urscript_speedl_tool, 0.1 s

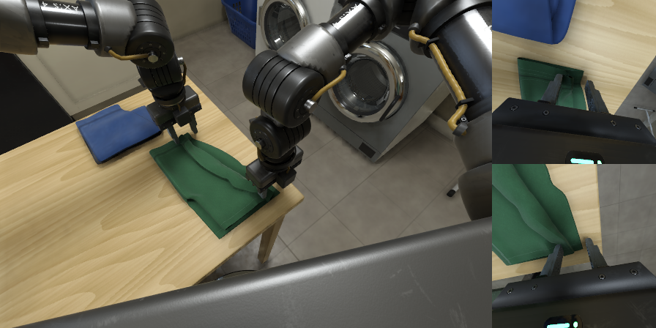R 59 504 254, 2 100 2, 79 -3 62, 44. L -162 502 409, 2 100 2, 79 -3 62, 44. Base. Head -12 58. Camera 531, 0 85 53, 100 0 0

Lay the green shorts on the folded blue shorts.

speedl(in_tool([0.002, 0.045, 0.002, 0.00, 0.00, 0.00]), a=5) # right
rq_move(154) # right
speedl(in_tool([0.001, 0.047, 0.002, 0.00, 0.00, 0.00]), a=5) # left
rq_move(152) # left
set_base([0.000, 0.000, 0.00])
set_head([0.00, 0.00])
